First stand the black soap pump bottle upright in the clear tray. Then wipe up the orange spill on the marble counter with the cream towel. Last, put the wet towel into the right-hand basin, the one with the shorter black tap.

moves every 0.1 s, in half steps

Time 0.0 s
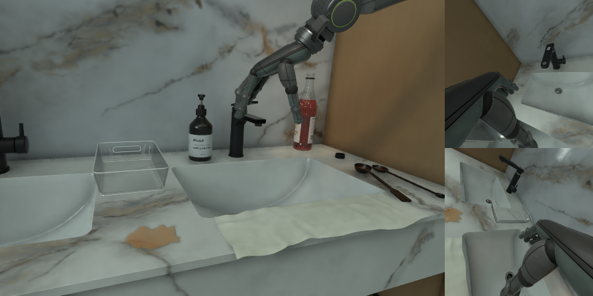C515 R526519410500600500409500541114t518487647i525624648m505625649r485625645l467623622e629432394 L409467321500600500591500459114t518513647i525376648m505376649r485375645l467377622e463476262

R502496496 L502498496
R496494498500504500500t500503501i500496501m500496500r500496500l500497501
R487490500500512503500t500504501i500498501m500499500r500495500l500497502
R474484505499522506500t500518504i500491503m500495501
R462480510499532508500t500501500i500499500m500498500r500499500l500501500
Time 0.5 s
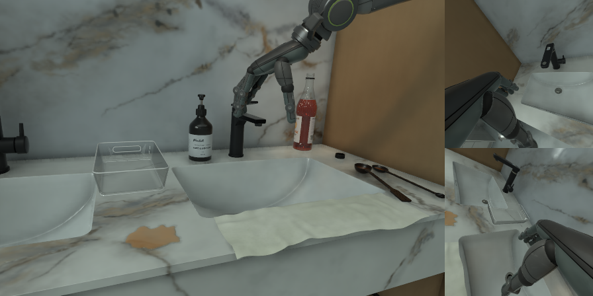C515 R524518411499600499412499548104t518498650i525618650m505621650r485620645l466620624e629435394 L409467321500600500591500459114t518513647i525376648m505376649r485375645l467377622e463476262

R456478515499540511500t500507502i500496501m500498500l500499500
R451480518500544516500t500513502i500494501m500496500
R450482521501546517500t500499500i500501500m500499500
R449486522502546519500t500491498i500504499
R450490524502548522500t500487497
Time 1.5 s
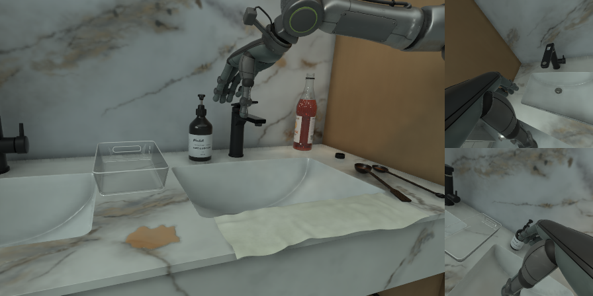C515 R505515421474596507458482589110t518492648i525620649m505619649r485621645l467615626e617473390 L409467321500600500591500459114t518513647i525376648m505376649r485375645l467377622e463476262

R469500525501546524500
R471502525501546524500
R475504523500546523500
R479504522500546523500
R480504520500546523500
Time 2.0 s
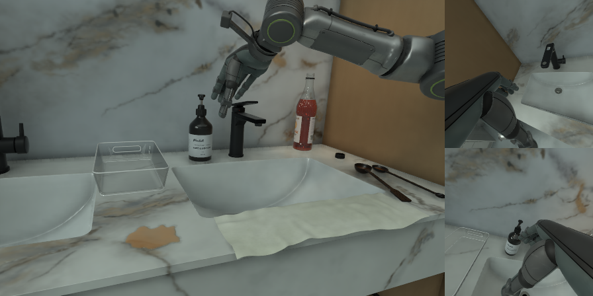C515 R499515427463591516490479597110t518492648i525620649m505619649r485621645l467615626e607490385 L409467321500600500591500459114t518513647i525376648m505376649r485375645l467377622e463476262

R482502519500546523500
R484502518500546523500
R485504517500546523500
R487506516501546524500
R490508513501546524500
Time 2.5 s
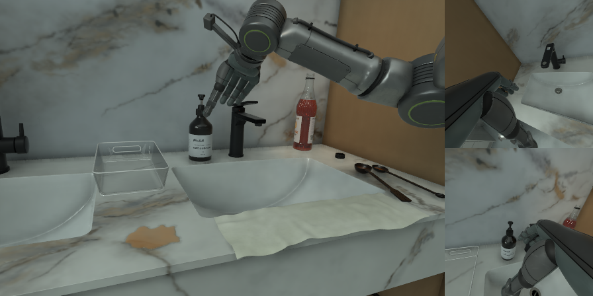C515 R495516431456585528524481595110t518492648i525620649m505619649r485621645l467615626e595502379 L409467321500600500591500459114t518513647i525376648m505376649r485375645l467377622e463476262

R493510513500546523500
R494510512500548523500
R496510511502548522500
R497512510502548522500
R496512508503548520500
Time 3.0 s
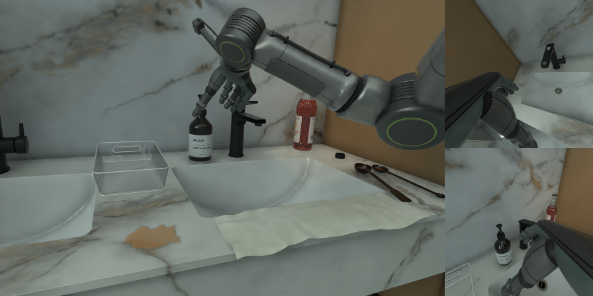C515 R494518435454578543555487583110t518492648i525620649m505619649r485621645l467615626e583511372 L409467321500600500591500459114t518513647i525376648m505376649r485375645l467377622e463476262

R499510508503548520500
R499510508506548521500
R501510507506548521500
R502508509508546519500
R505506509509546518500
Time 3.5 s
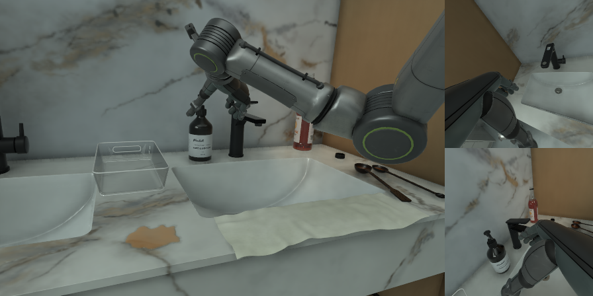C515 R494521438460570559579494561110t518492648i525620649m505619649r485621645l467615626e571516366 L409467321500600500591500459114t518513647i525376648m505376649r485375645l467377622e463476262

R506502511511546517500
R507502509511544517500
R506498511511538514500
R506498508509530511500
R504496505508520507500
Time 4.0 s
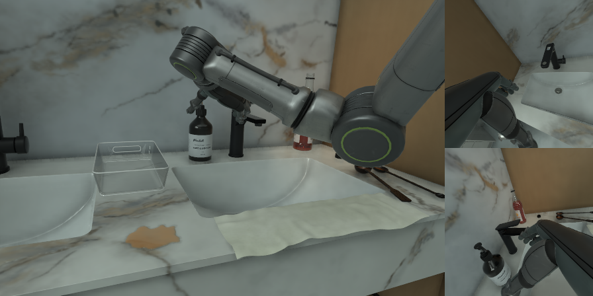C515 R495521441471563572593500538110t518492648i525620649m505619649r485621645l467615626e561516364 L409467321500600500591500459114t518513647i525376648m505376649r485375645l467377622e463476262

R504496502
hold
hold
hold
hold
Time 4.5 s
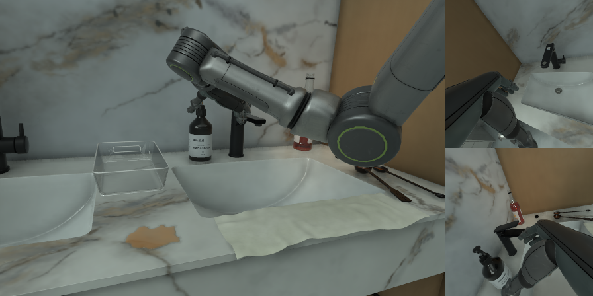C515 R496521441473561574594500535110t518492648i525620649m505619649r485621645l467615626e560516364 L409467321500600500591500459114t518513647i525376648m505376649r485375645l467377622e463476262

hold
R500494497
R502494496
hold
hold
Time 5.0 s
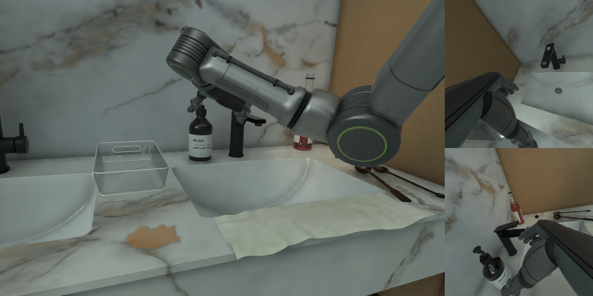C515 R496520441473561574594500535110t518492648i525620649m505619649r485621645l467615626e560516364 L409467321500600500591500459114t518513647i525376648m505376649r485375645l467377622e463476262

hold
R496508511
R490520526
R481534543
R476544557
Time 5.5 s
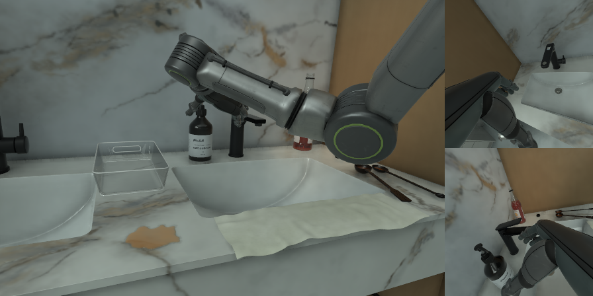C515 R494524446473561574594500535110t518492648i525620649m505619649r485621645l467615626e558516365 L409467321500600500591500459114t518513647i525376648m505376649r485375645l467377622e463476262

R474550564
R474554567
R475554568498500501500
R476556567
R478554566
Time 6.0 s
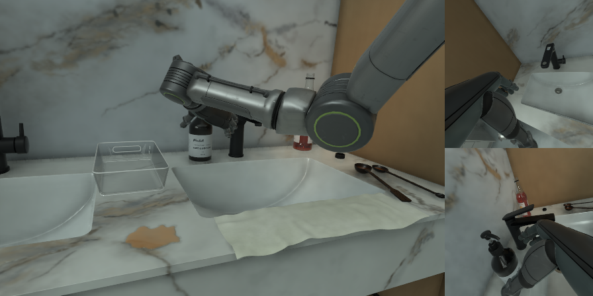C515 R488535459473562574594500535110t518492648i525620649m505619649r485621645l467615626e551512368 L409467321500600500591500459114t518513647i525376648m505376649r485375645l467377622e463476262

R479550560
R481542553
R485532542
R491520527
hold
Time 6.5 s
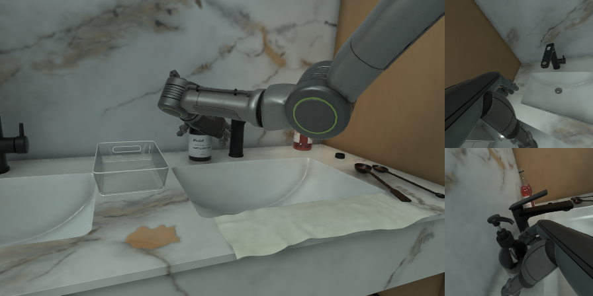C515 R485543469473562574594500535110t518492648i525620649m505619649r485621645l467615626e543507370 L409467321500600500591500459114t518513647i525376648m505376649r485375645l467377622e463476262

hold
hold
hold
hold
Rt500504500i500497500m500497500r500497500l500495502
